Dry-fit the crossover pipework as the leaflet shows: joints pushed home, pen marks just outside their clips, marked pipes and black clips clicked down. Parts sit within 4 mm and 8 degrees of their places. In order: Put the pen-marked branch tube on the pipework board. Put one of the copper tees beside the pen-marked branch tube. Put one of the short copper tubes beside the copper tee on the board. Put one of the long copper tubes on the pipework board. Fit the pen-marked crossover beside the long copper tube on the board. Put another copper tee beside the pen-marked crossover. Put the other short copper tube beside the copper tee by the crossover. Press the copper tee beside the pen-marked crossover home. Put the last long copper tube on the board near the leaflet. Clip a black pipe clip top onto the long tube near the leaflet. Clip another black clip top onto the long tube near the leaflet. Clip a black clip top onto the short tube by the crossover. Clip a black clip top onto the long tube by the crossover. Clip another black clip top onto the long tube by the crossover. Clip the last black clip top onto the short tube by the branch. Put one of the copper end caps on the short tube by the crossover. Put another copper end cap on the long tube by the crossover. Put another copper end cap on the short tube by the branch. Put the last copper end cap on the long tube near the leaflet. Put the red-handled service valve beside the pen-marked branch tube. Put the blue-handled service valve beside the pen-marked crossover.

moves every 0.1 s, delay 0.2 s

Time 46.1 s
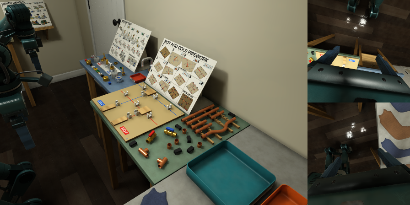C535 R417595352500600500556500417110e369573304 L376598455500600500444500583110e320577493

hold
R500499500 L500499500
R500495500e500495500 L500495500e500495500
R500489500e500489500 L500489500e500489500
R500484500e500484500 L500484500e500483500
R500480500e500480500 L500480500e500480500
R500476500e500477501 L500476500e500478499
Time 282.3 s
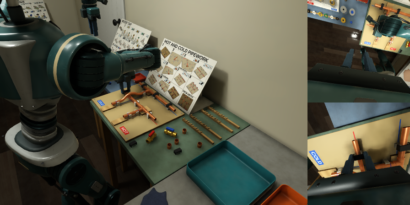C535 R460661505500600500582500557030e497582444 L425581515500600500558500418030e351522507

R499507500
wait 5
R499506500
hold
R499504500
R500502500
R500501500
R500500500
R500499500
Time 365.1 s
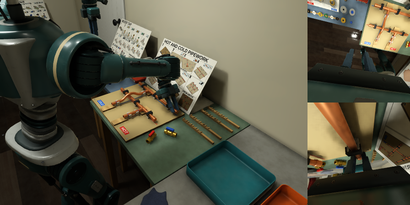C535 R529662463538575446582500557019e514585427 L425582516500600500558500418030e351521507

R498500504
R498500503
R497500503
R498500504
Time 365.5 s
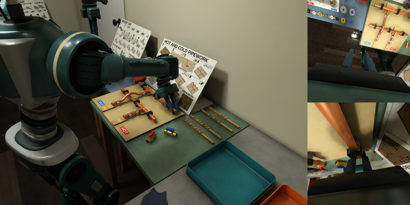C535 R528662464538575446582500557019e513585428 L425582516500600500558500418030e351521507

R498500504
R498500503
R498500503
hold
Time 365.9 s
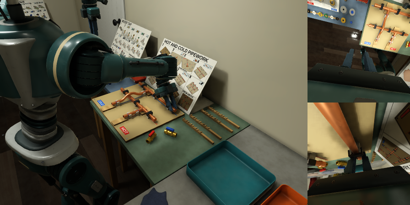C535 R527662466538575446582500557019e512585430 L425582516500600500558500418030e351521507

R498500503
hold
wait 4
R498500503501499501500
R499500502501499501515
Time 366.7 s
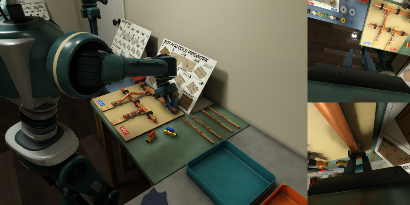C535 R527662466538575445582500557019e511586430 L425581515500600500558500418030e351521507

R499500502501500501508
hold
R500500500500500500500
hold
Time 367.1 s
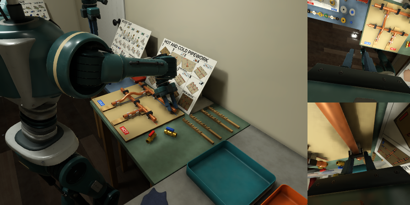C535 R526662466537576446582500557027e511585430 L425582516500600500558500418030e351521507

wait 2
R501499499
R501497499500500500504
R500494500
R500492500
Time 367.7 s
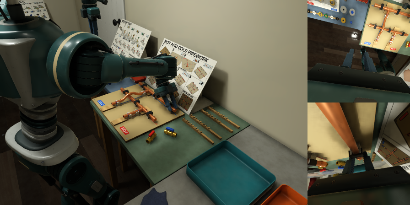C535 R526662466538575446582500557027e511585430 L425582516500600500558500418030e351521507

R501490499
R500489498
R499489497501502500500e507490496
R498490495503504500500
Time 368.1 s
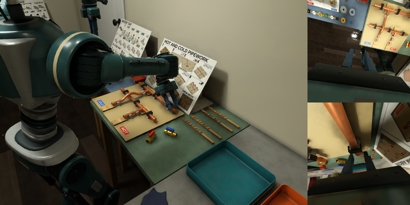C535 R527658466538575446582500558031e513583429 L425582516500600500558500418030e351521507

R495492491504507500500
R493495487506510500505
R491498484508512500500
R489500482509514500500
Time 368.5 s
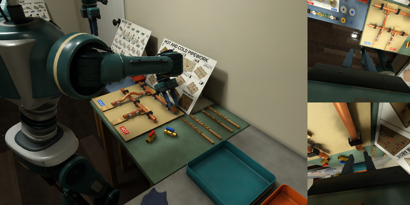C535 R525654463535578447585498553031e517580425 L425582516500600500558500418030e351521507

R488500481510515501500
R488501481510516501500
R489501481510516500500
R489501482510516500500
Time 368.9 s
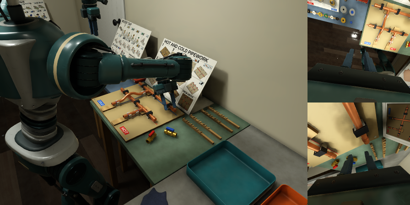C535 R521654456524585453594492534036e524579414 L425582516500600500558500418030e351521507

R488500482510516501505
R488500482511515501503
R488499482511515500500e507494468
R488499482510516500500
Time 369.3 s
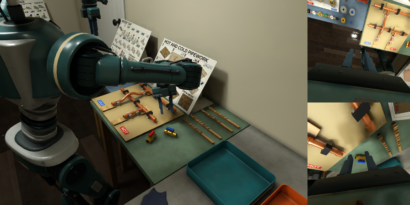C535 R516654448514591462599489509041e529579401 L425582516500600500558500418030e351521507

R489500482510516501500
R490500482510516501503
R489500482510515500500
R489500483510515500500
